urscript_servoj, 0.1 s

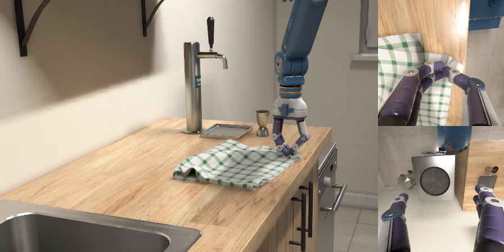R joints 164 1 84 -1 -79 -90, 533 -234 1334, 0 0 -100, 0 100 0, 126, tips 0 -75 146, 12 74 147, -12 74 147. L joints 138 48 124 -90 -32 44, 403 351 934, 2 0 -100, -99 14 -2, 0, tips 0 11 143, 12 -2 144, -12 -1 145. Torso joints 838. Camera 76 1709 1340, 40 -88 -23, -91 -41 -4
servoj([2.8709, 0.0227, 1.4729, -0.0220, -1.3816, -1.5757]) # right
rq_move(0) # right
set_thumb([0.000, -0.075, 0.146]) # right
set_index([0.012, 0.074, 0.147]) # right
set_middle([-0.012, 0.074, 0.147]) # right
servoj([2.4024, 0.8391, 2.1646, -1.5676, -0.5577, 0.7676]) # left
rq_move(255) # left
set_thumb([0.000, 0.011, 0.143]) # left
set_index([0.012, -0.002, 0.144]) # left
set_middle([-0.012, -0.001, 0.145]) # left
set_torso([0.838])

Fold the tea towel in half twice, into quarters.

servoj([2.3940, 0.8423, 2.1679, -1.5884, -0.5556, 0.7817]) # left
set_thumb([0.000, 0.000, 0.138]) # left
set_index([0.012, 0.004, 0.141]) # left
set_middle([-0.012, 0.008, 0.140]) # left
